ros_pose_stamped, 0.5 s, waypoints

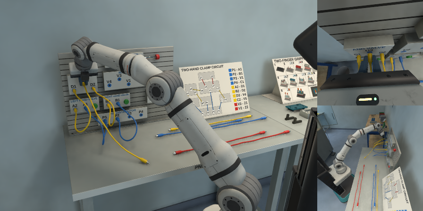R 741 -326 275, 37 -52 -77, -81 -59 0, 12. Base. Camera 149 679 606, 22 -90 -37, -97 -24 0
pose: {position: {x: 0.7408, y: -0.3259, z: 0.2751}, orientation: {x: 0.838, y: -0.428, z: 0.302, w: 0.154}}
gripper: {position: 0.0125}
base: {forward: 0.0000, left: 0.0000, turn_left: 0.000}

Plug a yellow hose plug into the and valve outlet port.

pose: {position: {x: 0.7482, y: -0.3355, z: 0.2754}, orientation: {x: 0.837, y: -0.428, z: 0.304, w: 0.155}}
gripper: {position: 0.0000}
